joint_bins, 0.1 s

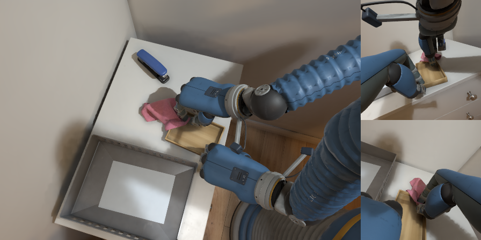R joints 91 -3 64 81 -132 -44 88, 683 263 36, 4 15 -99, 90 43 10, 0, tips 26 63 197, 31 88 199, 11 72 102, -18 69 91. L joints 119 -11 12 136 40 68 27, 538 252 32, 32 -4 -95, -71 -67 -22, 0, tips 26 -62 198, 30 -88 200, 11 -72 101, -19 -69 90. Torso joints 304. Camera 469 417 817, 27 -15 -95, -49 -87 0

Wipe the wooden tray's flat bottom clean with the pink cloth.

128 127 128 126 129 129 127 0 128 128 128 128 128 128 128 128 128 128 128 128 128 128 128 128 128 128 128 0 128 128 128 128 128 128 128 128 128 128 128 128 128
